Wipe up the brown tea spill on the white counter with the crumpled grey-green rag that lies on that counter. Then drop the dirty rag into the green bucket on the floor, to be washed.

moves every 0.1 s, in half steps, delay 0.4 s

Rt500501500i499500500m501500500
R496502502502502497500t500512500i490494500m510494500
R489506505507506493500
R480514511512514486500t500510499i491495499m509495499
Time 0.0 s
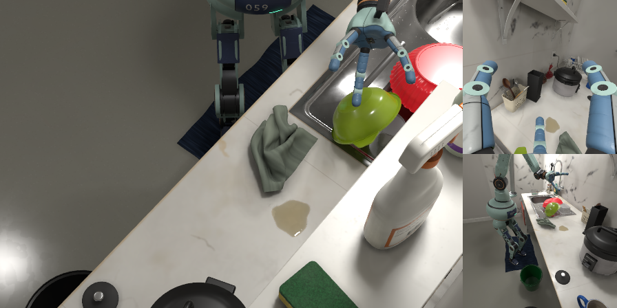C563 R553809446487506401409539515142t500418647i571541647m429541647e524737546

R467522516519522477500t500507499i491495499m509495499
R460526518525526468500t500506500i490495500m510495500
R456528521525530464500t500506500i491495500m509495500
R455530522525534461500t500506500i495497500m505497500
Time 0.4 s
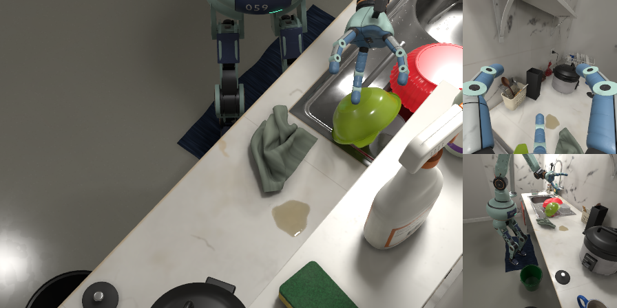C563 R551810447483511402411542520126t500429647i561535647m439535647e524736547

R456528521523534460500t500507500i497498500m503498500
R457528519522532459500t500500501i494496500m506496500
R456528518520534458500t500512501i478487498m522487498
R457530516519536459500t500503500i501500500m499500500
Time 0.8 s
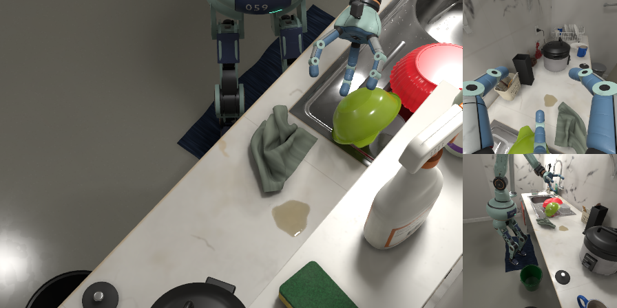C563 R542817451469533411431556545105t500437647i551530647m449530647e521734551

R460530516517536458500i506503500m494503500
R461532514514536459500
R462536512513538458500i505503500
R465538512512538459500
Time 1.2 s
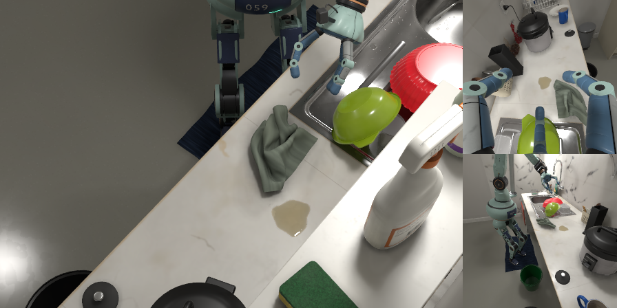C563 R532824456463557427464564568080t500445648i539522646m461522646e516733555

R466540510510538461500
R470542508509538462500
R472544505508540461500
R473546503505542462500
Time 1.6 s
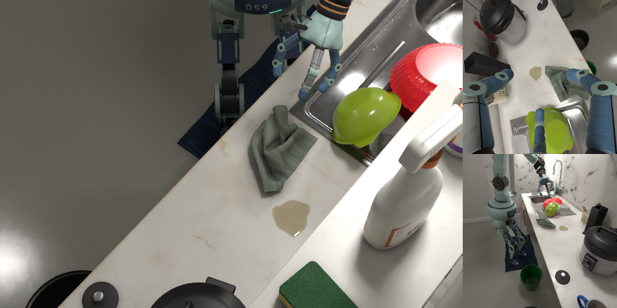C563 R523832459466576444507561579096t500444647i549528647m451528647e513732556

R476548503504542463500
R479552502504542463500
R482554497504542463500
R486556495503544465500
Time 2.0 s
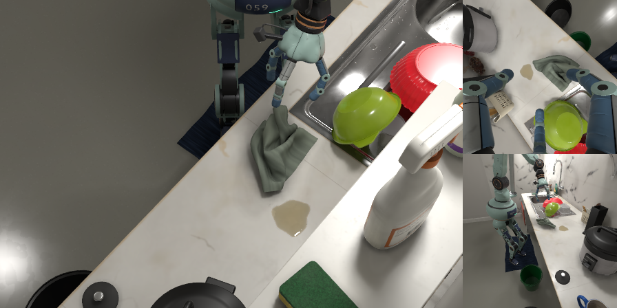C563 R517842461476587458547548574097t500444647i549528647m451528646e512733553

R489558495501546467500
R492556494499544470500
R495552494498540474500
R496542495499532480500
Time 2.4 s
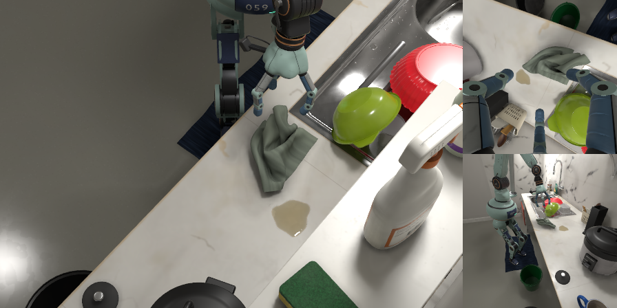C563 R513854461489593466579529554097t500444647i549528647m451528646e511735546

R499528494499522487500
R500516497499512492500
hold
R500500500500500500500
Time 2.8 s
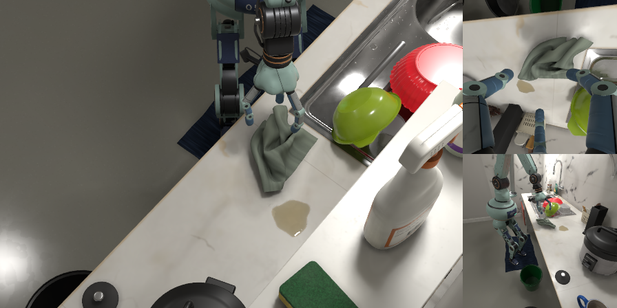C563 R512867460499595468596509525097t500444647i549528647m451528646e510740536

hold
hold
R500502500t500502500i499500500m501500500
R500508500t500506500i496498500m505498500
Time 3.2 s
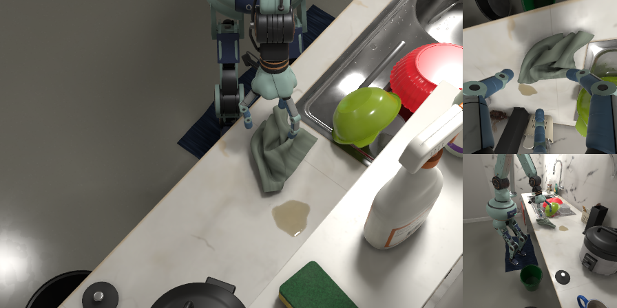C563 R512869460501595467598504517097t500444647i549528647m451528646e509742533

R503516500t500505500
R503530495i496498500m505497500
R505542493t500504500i496498500m504497500
R506556492t500504500i496498500m504497500
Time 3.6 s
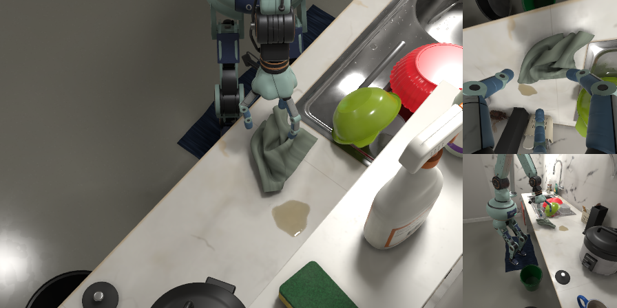C563 R512870459501595467598505517096t500445647i549528647m451528646e509742533

R504564491500498500500t500504500i496498500m504497500
R504562491t500505500i496497500m504498500
R505550493t500505500i496497500m504498500
R503534495t500505500i496497500m504498500
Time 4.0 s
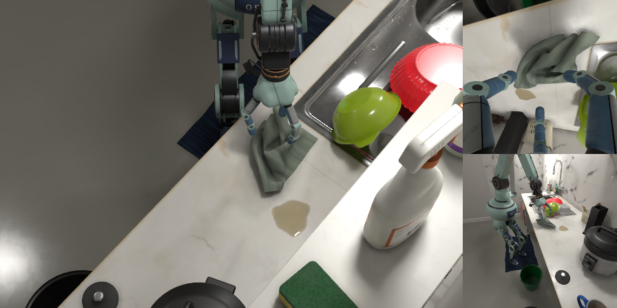C563 R513877458501595468598505517084t500451647i544525647m457525646e509745528

R501520498t500505500i495498500m504498500
R500512500t500505500i495498500m504498500
R500508500t500505500i495498500m504498500
R500506500t500505500i495497500m504498500
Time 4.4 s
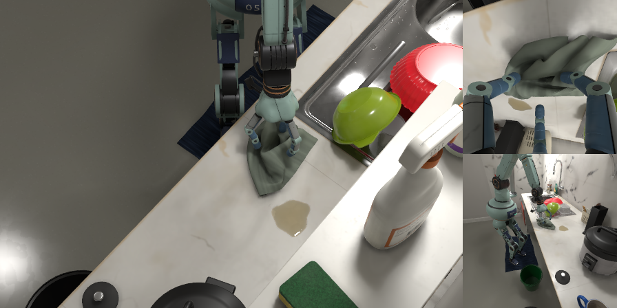C563 R514890457502595468598504518073t500456647i539522647m462522647e510753518

Rt500506500i495497500m504497500
R500502500t500506500i496497500m504497500
Rt500506500i496497500m504497500
R500502500t500506500i495497500m504498500
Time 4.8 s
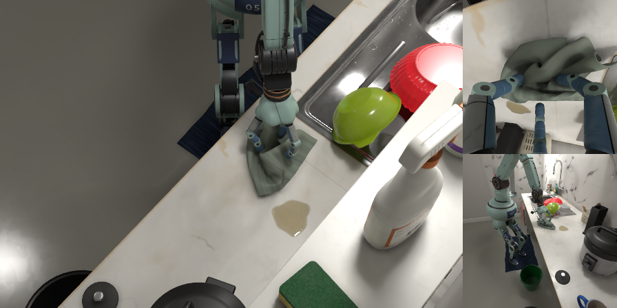C563 R514892456502595468598504518062t500462647i534520647m466520647e511755515

Rt500506500i495497500m504498500
Rt500506500i495497500m504498500
R498502499t500506500i495497500m504498500
Rt500506500i495497500m504498500
